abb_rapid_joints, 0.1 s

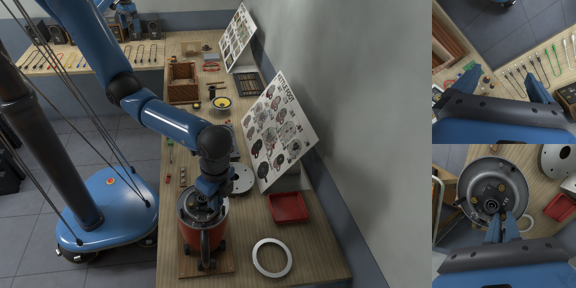R joints 85 29 70 0 -98 1, 122 -741 216, 0 -1 -100, 100 6 0, 13. L joints 12 18 97 0 -114 -3, 520 309 270, 0 0 -100, -16 99 0, 94. Torso joints 827. Base. Camera -160 -1035 841, 49 51 -70, 72 -70 0
T_ROB_R: MoveAbsJ [85.4,28.7,69.7,-0.1,-97.9,1.2], vmax, fine, tool0;
T_ROB_R: g_MoveTo 13.2;
T_ROB_L: MoveAbsJ [12.0,17.7,96.6,0.0,-114.4,-2.8], vmax, fine, tool0;
T_ROB_L: g_MoveTo 94.0;
Set_torso [826.6];
Set_base [0.0,0.0,0.0];

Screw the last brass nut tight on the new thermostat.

T_ROB_R: MoveAbsJ [85.2,28.3,71.1,0.1,-99.0,-20.6], vmax, fine, tool0;
T_ROB_L: MoveAbsJ [12.0,17.7,96.7,0.0,-114.4,-2.8], vmax, fine, tool0;
Set_base [0.2,0.0,0.0];
